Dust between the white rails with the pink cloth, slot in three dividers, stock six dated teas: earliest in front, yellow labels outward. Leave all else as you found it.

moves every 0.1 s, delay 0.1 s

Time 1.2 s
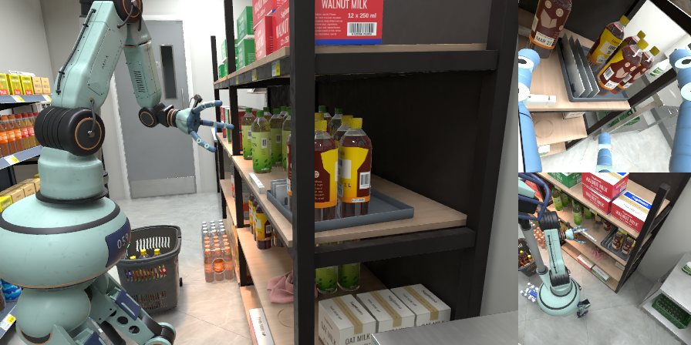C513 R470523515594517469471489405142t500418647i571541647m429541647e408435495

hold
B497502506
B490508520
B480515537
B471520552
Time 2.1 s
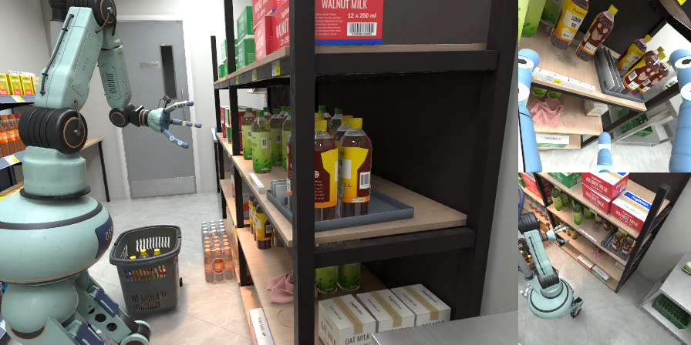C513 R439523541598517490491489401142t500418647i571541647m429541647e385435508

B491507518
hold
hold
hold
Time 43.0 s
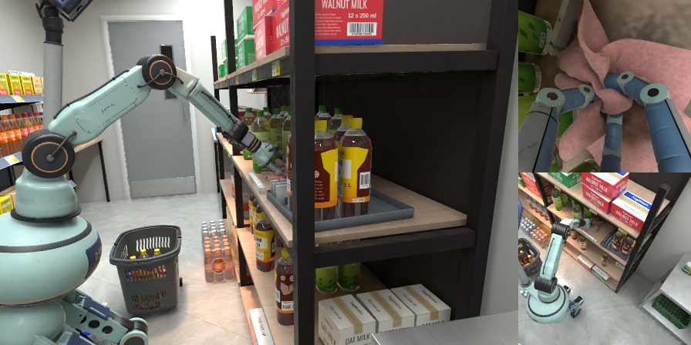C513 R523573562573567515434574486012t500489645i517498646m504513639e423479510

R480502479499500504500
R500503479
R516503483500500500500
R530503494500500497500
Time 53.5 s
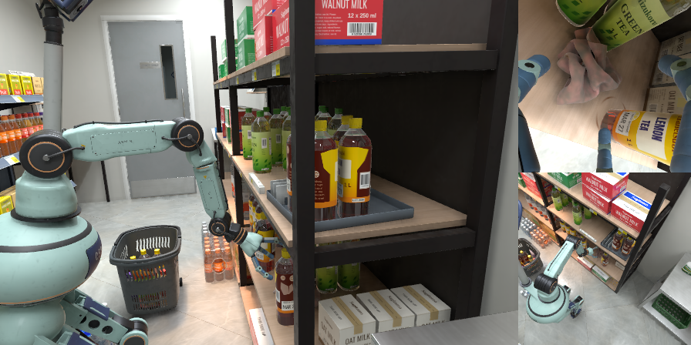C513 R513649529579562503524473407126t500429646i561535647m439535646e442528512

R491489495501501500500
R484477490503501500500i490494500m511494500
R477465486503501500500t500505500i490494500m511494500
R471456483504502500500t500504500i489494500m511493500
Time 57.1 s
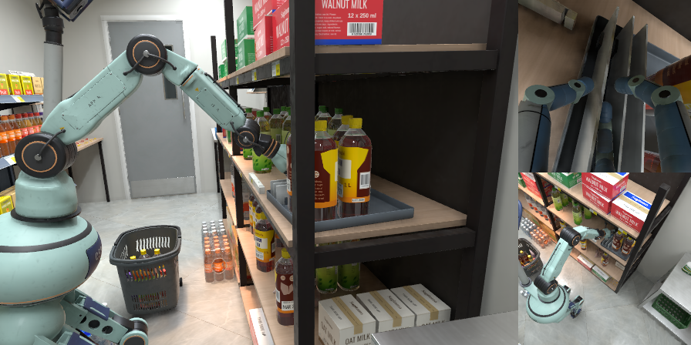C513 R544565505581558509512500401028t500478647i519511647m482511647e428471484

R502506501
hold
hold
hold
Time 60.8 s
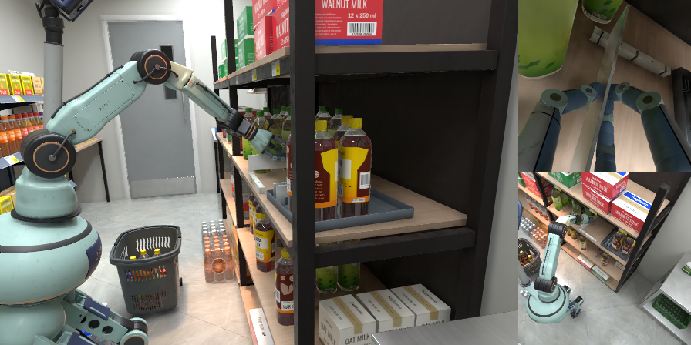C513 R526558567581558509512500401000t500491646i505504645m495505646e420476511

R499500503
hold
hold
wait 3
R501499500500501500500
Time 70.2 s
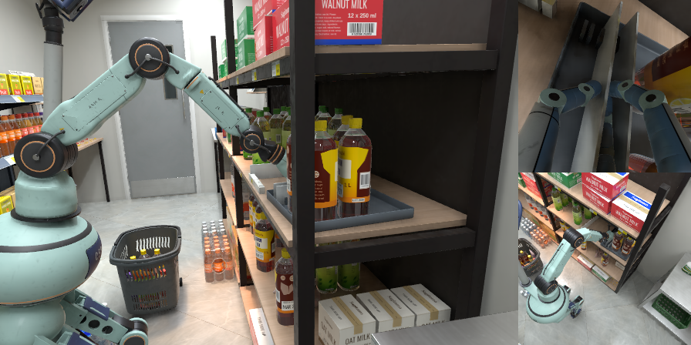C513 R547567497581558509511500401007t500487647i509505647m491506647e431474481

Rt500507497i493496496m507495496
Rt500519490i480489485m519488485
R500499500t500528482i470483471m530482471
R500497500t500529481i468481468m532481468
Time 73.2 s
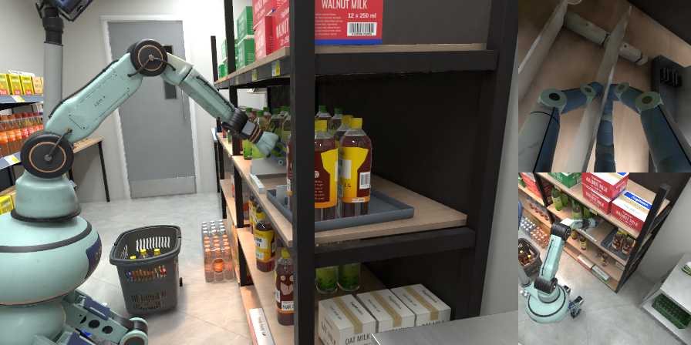C513 R531558546580559511514500401000t500490646i505503645m495503646e422471501

R501503500
R501505500
R500507500
R502506500
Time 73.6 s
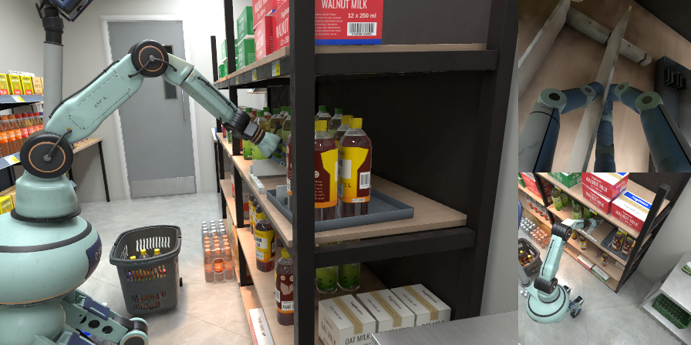C513 R532560546579560513516500401000t500490646i505503645m495503646e423472501

R503504501
R504503501
R504502501500500499500
R502503500500500498500
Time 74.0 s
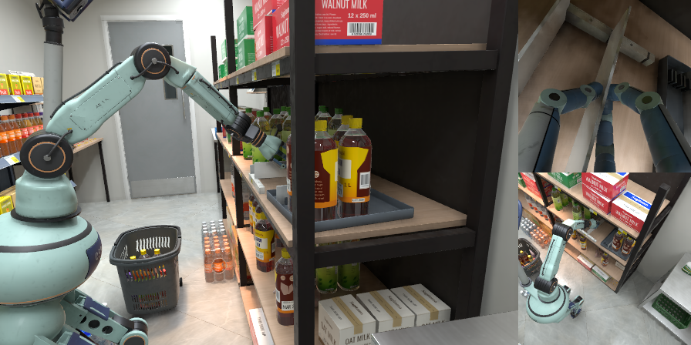C513 R533562546579560513516500401000t500490646i505503645m495503646e424474502

R501505500500500497500i469482470
R501508500501500497500
R501509500
R501510500
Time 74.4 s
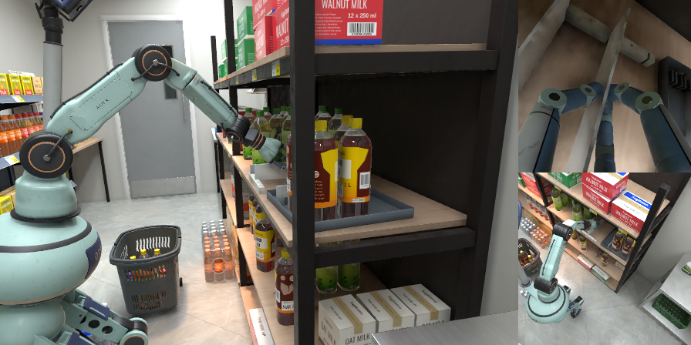C513 R533564546581557513516500401000t500490646i504503645m495504646e424475502

R501511500
R501509500
R501505500
hold
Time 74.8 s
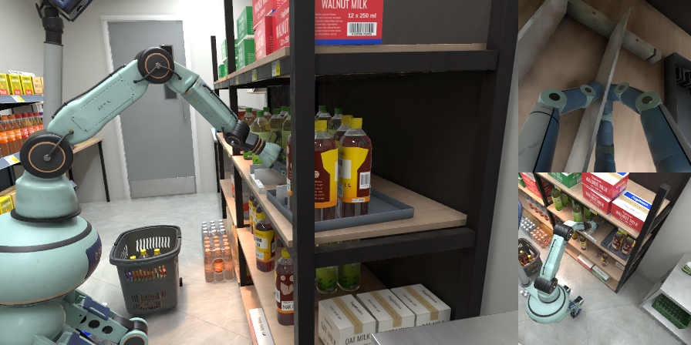C513 R533568546581557513516500401000t500490646i504503645m495504646e426476503

hold
Rt500515492i482490487m518489487
Rt500499500i499500500m501500500
Rt500498500i502501500m498501500
Rt500496500i503502500m497502500
Rt500490500i510506500m490505500
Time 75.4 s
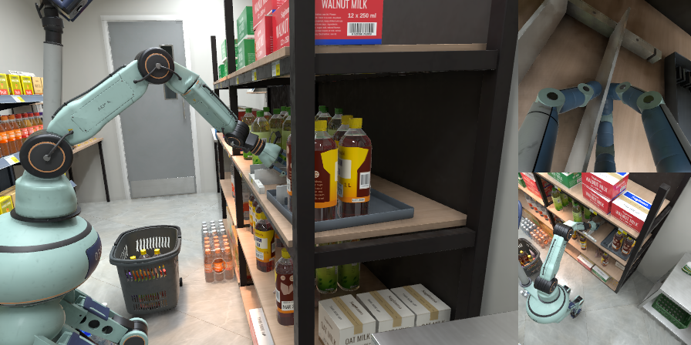C513 R533568546581557513516500401004t500487646i506505646m493505646e426477503

Rt500481500i516508500m485508500
Rt500486500m486507500
Rt500494500
hold
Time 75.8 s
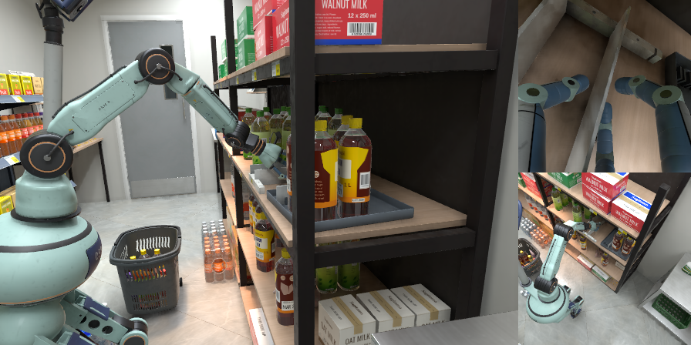C513 R533568546581557513516500401035t500471646i520512646m480512646e426477503

hold
R499499500i501501500
R498496499
R497490499m499500500
R495482499
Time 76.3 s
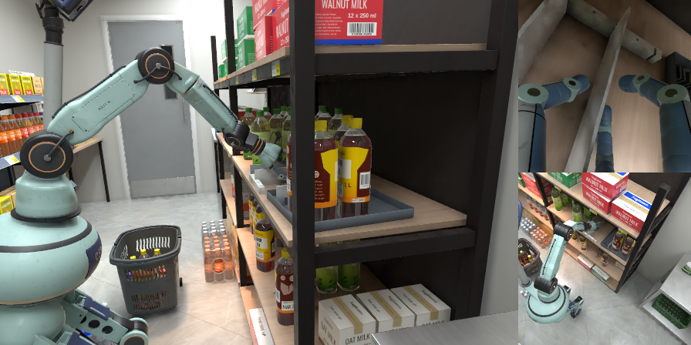C513 R533568546581557513516500401038t500472646i523513646m477513646e425476503

R494477494
R495476486499501501500
R500480472497503502500
R507486455495505502500
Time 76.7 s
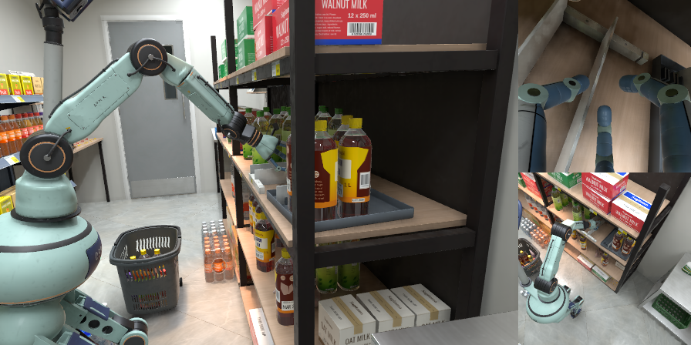C513 R530559543581557513516500401038t500472646i523514646m477513646e421470500

R512491444493505502500
R516492438492504503500
R517494439493502503500
R518495440495502502500
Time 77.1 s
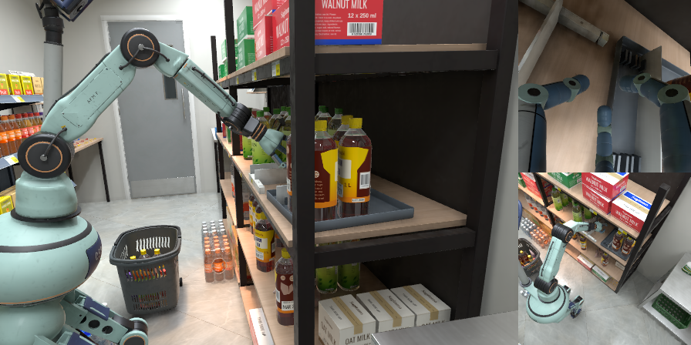C513 R535554520579561502510491401039t500472646i523514646m476513646e420465491

R517496446496501502500
R515499457
R510501470499500501500
R506500483499500501500
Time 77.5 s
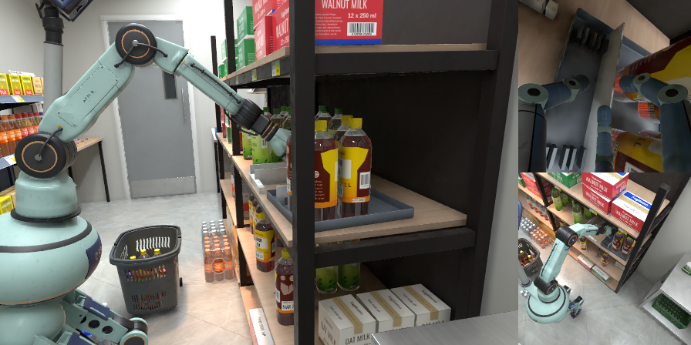C513 R542552497578563498509485401039t500472646i523514646m476513646e423465482

R503499493
hold
hold
R502503500500500501500
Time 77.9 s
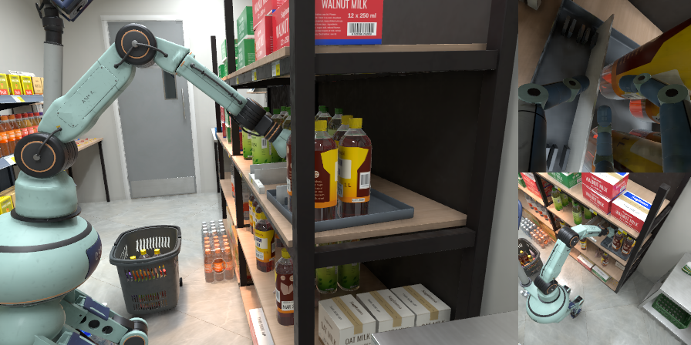C513 R544552492577564497509485402039t500472646i523514646m476513646e424465481

R505507500500501502500
R510513499500501504500
R513517499501501505500
R513519499501501504500
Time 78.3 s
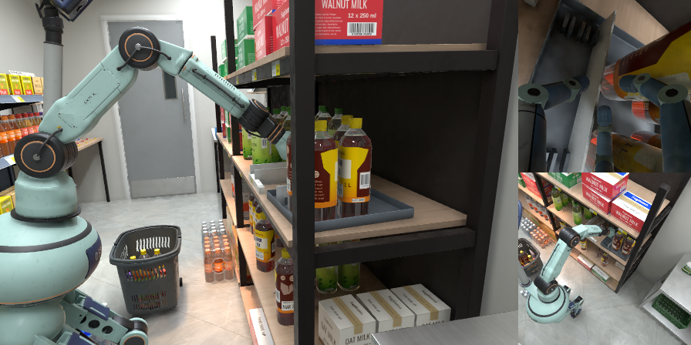C513 R546556492575566496509485402039t500472646i523514646m476513646e426468481

R513519499
R511518500
R508515500
R505510500
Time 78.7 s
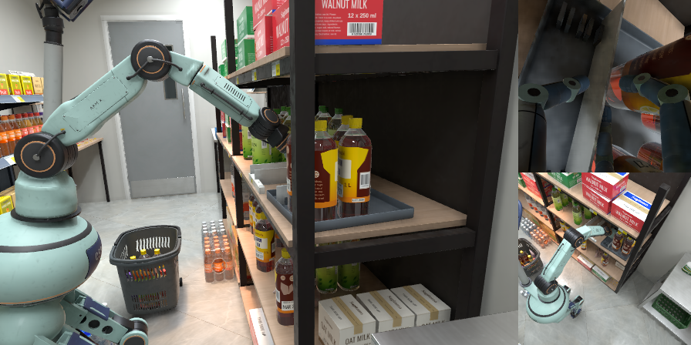C513 R551564491572569496508486401038t500472646i523514646m476513646e433476481

R503505499i501501501
R501504499
R500502499
Ri501503501
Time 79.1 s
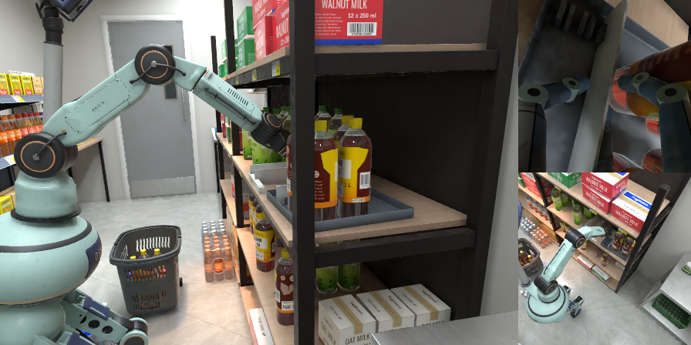C513 R553567492573568496509486401038t500472646i523512646m476513646e434478482

hold
Rt500501500i499502500
Rt500505500i495499500m504498500
hold
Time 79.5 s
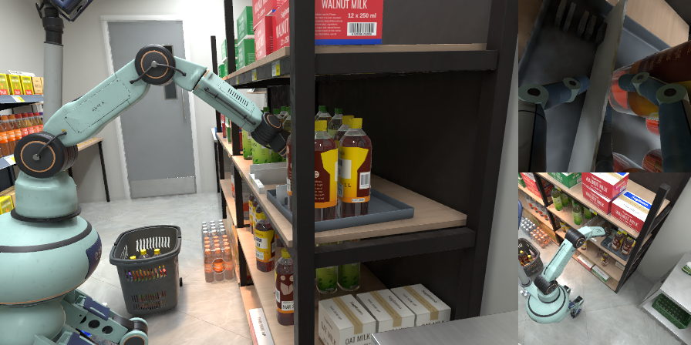C513 R552567491573569496509486401038t500473646i523512647m476513646e434478482

Rt500505500i495498500
Rt500505500i495498500m504498500
Rt500505500i496497500
Rt500505500i496497500m504498500
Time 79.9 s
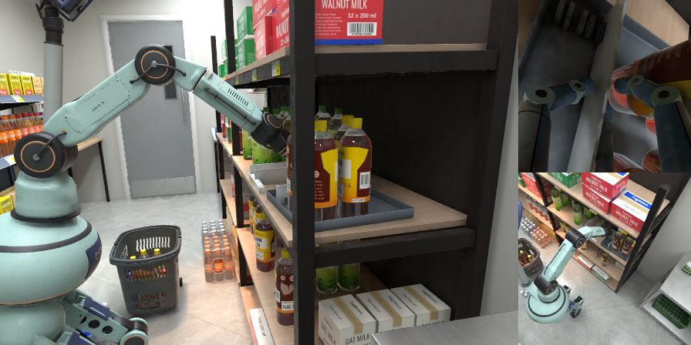C513 R552567491573569496508486401026t500479646i517510647m481511646e434478481

Rt500505500i495497500m504498500
Rt500505500i495498500
Rt500505500i495498500m504498500
Rt500505500i495497500m504498500
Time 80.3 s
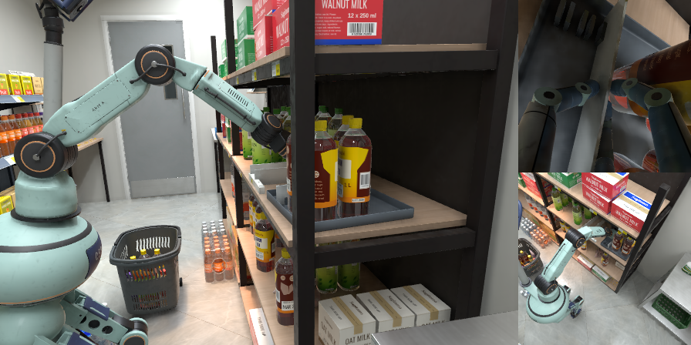C513 R552567491573569496508486401015t500486646i512507647m485509646e434478481

Rt500505500i495497500
Rt500499500i495497500m504498500
Rt500499499i494496499m504498500
Rt500499499m504497500
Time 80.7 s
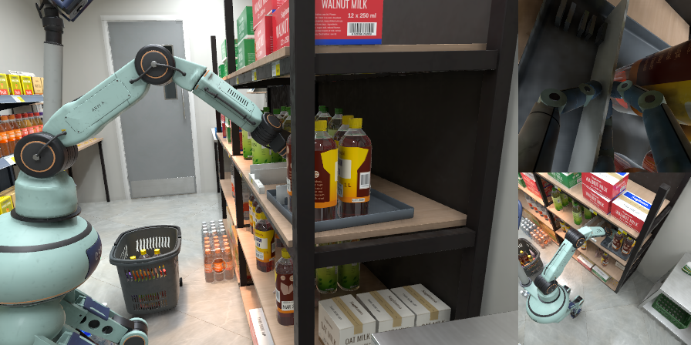C513 R552567491573569497509486401008t500487647i508505648m489507646e434478481

Ri498498499m504497500
Rm504497500
R500499500m505497500
R500497500t500502499i497498498m502499498
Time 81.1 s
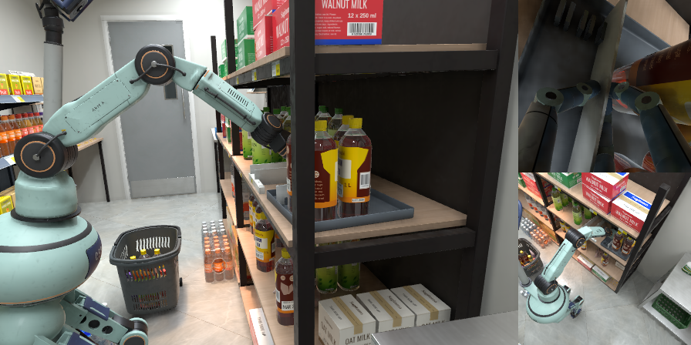C513 R552567491573569496508486401005t500486647i506504647m492505647e434478481

R500492500t500513493i482490488m516491488
R500486500t500523486i471483475m527484476
R499482500t500528481i466480466m533481468
R498479500t500527482i467481467m532482469
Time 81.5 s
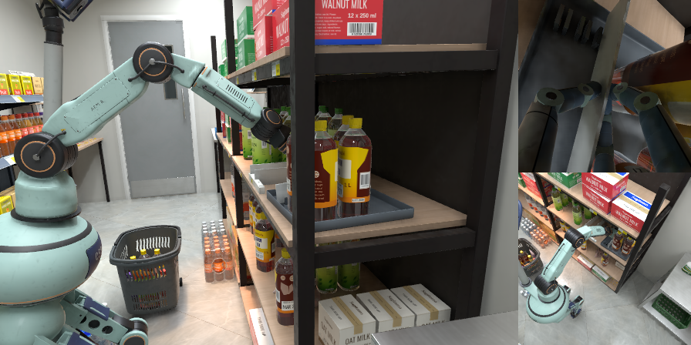C513 R552563491573569496508486401000t500488645i504502646m494503646e433477481

R497481500t500526483m531482470
R498487501
R499493501
Ri468481468
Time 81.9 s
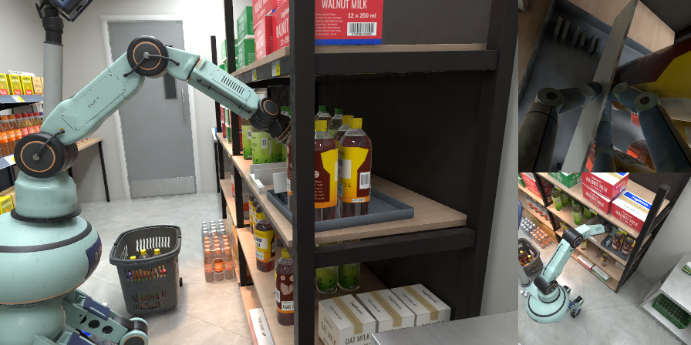C513 R552556492573569496508486401000t500489645i504502646m494503645e430473481

hold
hold
R499499502
R498499505500500501500
R495499511501500502500
